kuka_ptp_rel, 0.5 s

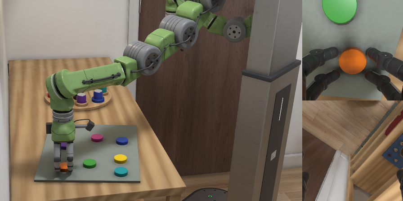R joints -17 -36 90 64 105 165 32, 410 -96 140, 0 0 -100, 0 100 0, 126, tips 18 -74 147, 18 74 147, -18 74 147, -18 -74 147. L joints 81 47 10 35 143 113 18, 177 779 28, 0 -1 -100, -71 71 0, 38, tips 18 27 146, 18 -27 146, -18 -26 146, -18 26 146. Torso joints 678. Base. Camera -798 1706 802, 54 -75 -39, -80 -60 5

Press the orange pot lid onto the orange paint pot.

R: PTP_REL {A1 -0.19, A2 0.10, A3 0.04, A4 -0.15, A5 -0.12, A6 0.05, A7 0.10}
L: PTP_REL {A1 0.06, A2 1.30, A3 -1.64, A4 -1.16, A5 1.06, A6 -2.06, A7 1.00}
L: GRIP(10.0)
L: SET_thumb({thumb_x 0.0, thumb_y -17.4, thumb_z -3.6})
L: SET_index({index_x 0.0, index_y 22.5, index_z -5.5})
L: SET_middle({middle_x 0.0, middle_y 22.3, middle_z -5.9})
L: SET_ring({ring_x 0.0, ring_y -21.8, ring_z -5.9})
